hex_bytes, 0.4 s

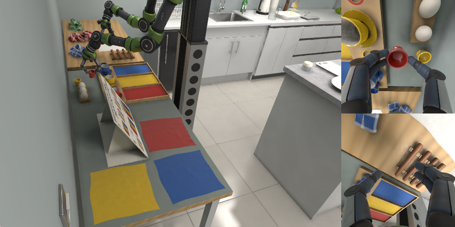R -447 708 1880, 1 100 0, 48 0 88, 70, tips 0 -44 146, 12 43 147, -12 43 147. L -464 771 1449, -1 100 1, -95 -1 -31, 40, tips 0 29 145, 12 -28 147, -12 -29 147. Base. Camera 1685, 5 60 80, 100 -8 0

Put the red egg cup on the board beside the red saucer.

800800800800800800727800800800800800800800800800B506C179B813809774CDE800800800800800800800800800800800800
